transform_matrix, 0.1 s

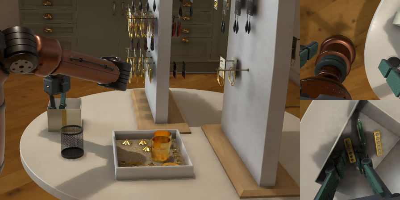R 576 -304 37, 0 0 -100, 71 -70 0, 24. L 427 -70 270, 0 0 -100, 0 -100 0, 138. Camera -1222 -460 749, 94 -11 -33, -11 -99 3
right matrix: 0.701 0.713 -0.004 0.576 0.713 -0.701 -0.001 -0.304 -0.003 -0.002 -1.000 0.037; gripper: 0.024
left matrix: 1.000 0.001 0.000 0.427 0.001 -1.000 0.000 -0.070 0.000 0.000 -1.000 0.270; gripper: 0.138

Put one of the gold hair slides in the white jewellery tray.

right matrix: 0.702 0.712 0.001 0.575 0.712 -0.702 -0.002 -0.304 -0.001 0.002 -1.000 0.026
